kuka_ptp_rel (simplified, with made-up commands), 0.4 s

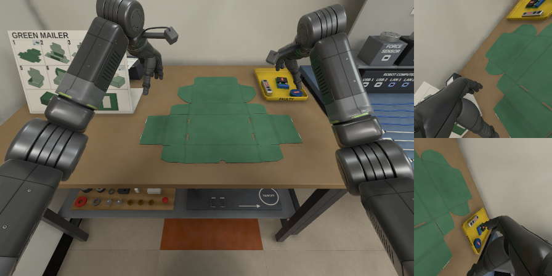R joints 81 17 -27 67 19 -87 -10, 731 -269 960, 16 -37 -91, 96 28 6, 96, tips 15 -12 123, 21 106 124, 4 106 125, -13 107 122, -28 104 102. L joints 88 13 -36 60 33 -96 11, 698 174 954, -9 14 -99, -98 15 11, 96, tips 15 12 123, 21 -106 124, 4 -106 125, -13 -107 122, -28 -104 102. Torso joints 180. Base. Head 0 37. Camera 166 0 1261, 69 0 -73, 0 -100 0

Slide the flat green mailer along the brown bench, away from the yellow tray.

R: PTP_REL {A1 3.18, A2 0.09, A3 2.76, A4 -6.73, A5 6.79, A6 -6.70, A7 4.54}
L: PTP_REL {A1 -0.06, A2 0.00, A3 -0.01, A4 -0.01, A5 -0.01, A6 0.05, A7 0.00}
